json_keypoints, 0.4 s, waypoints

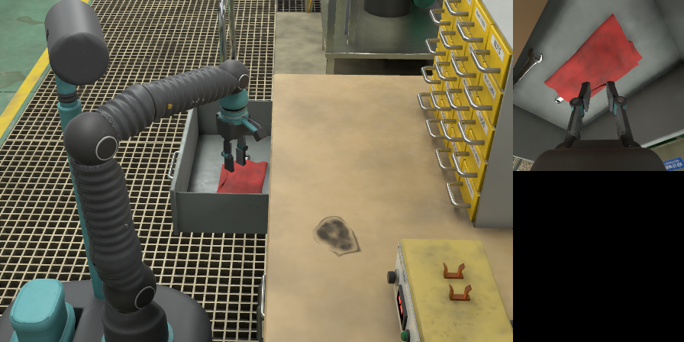R 292 263 91, 1 -1 -100, -67 -74 0, 27. Camera 402 -1144 1044, -3 82 -57, 100 4 0
{"arm": {"points": [291.0, 264.1, 210.8, 307.5, 280.8, 90.7, 275.7, 245.9, 90.8]}}

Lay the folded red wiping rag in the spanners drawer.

{"arm": {"points": [280.0, 295.5, 193.6, 301.9, 304.0, 73.6, 257.6, 287.6, 73.6]}}
